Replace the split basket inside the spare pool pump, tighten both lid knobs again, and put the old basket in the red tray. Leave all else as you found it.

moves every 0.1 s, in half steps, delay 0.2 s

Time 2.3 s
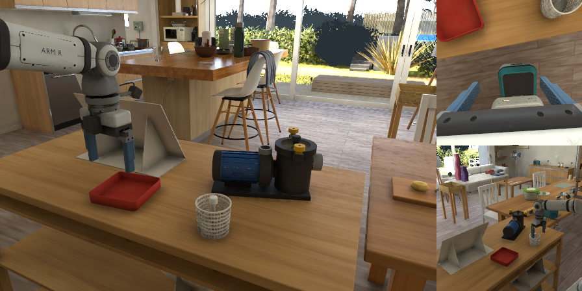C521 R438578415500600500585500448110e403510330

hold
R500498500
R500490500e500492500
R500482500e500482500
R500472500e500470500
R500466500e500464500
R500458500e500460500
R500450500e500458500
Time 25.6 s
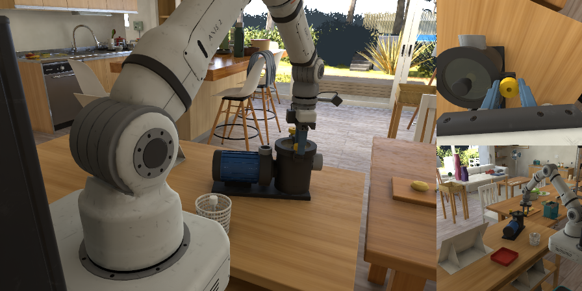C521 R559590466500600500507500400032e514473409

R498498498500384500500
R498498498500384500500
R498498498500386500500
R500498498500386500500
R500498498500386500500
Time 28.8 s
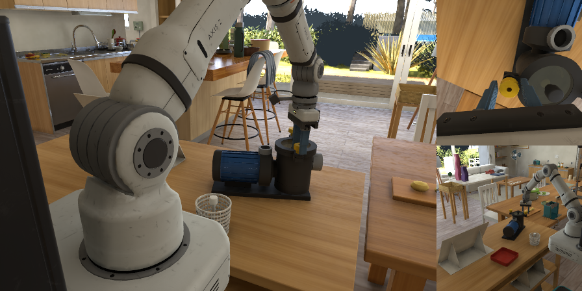C521 R559589466500600500496500600042e514473409

R500500500500614500500
R500500500500614500500
R500500500500614500500
R498500498500614500500
R498500498500614500500
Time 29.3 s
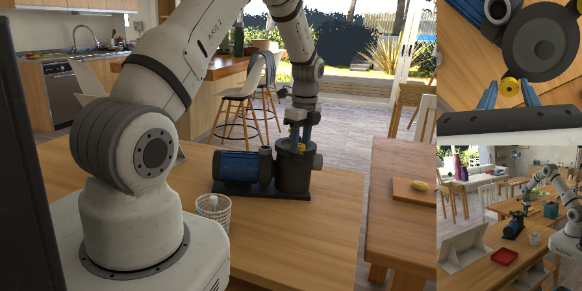C521 R559589466500600500584500554042e514473409

R500500500500614500500
R500500500500614500500
R500500500500614500500
R498498500500614500500
R500498500500614500500
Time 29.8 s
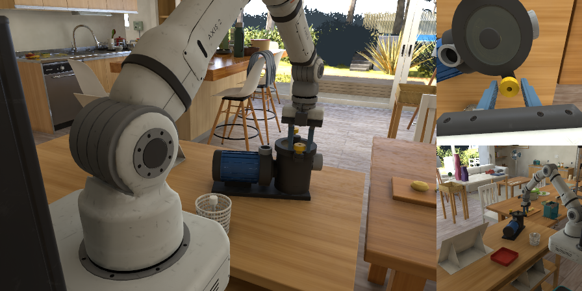C521 R559589466500600500589500455042e513473409

R500500500500614500500
R500500500500614500500
R500500500500614500500
R500500500502614500500
R500500498502614500500
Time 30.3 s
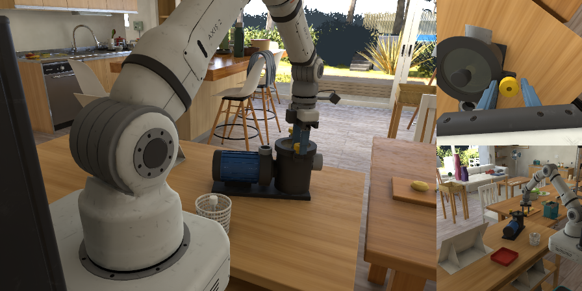C521 R559589466500600500506500400042e513473409

R500498498500614500500
R500498498500614500500
R500500500500614500500
R500500500500614500500
R498500500500614500500
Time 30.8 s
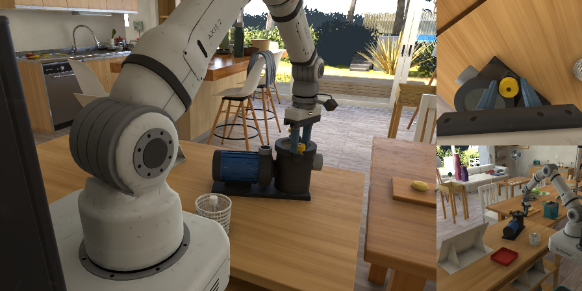C521 R559589466500600500417500444042e514472409

R498500500500614500500
R500500500500590500500
R502500500500546500500
R500500500
hold
